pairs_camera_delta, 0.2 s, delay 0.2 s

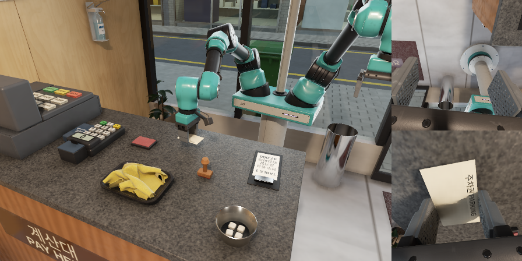R -28 17 997, 1 87 50, -53 42 -74, 54. L 513 -99 719, 1 87 50, -83 -27 48, 94. Camera 1423, -1 -87 -50

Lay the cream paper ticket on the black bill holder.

R: position x=+82 y=-12 z=-50 rotation rx=+0.5 ry=+23.2 rz=+13.4 grip=-3 | L: position x=+0 y=+0 z=+0
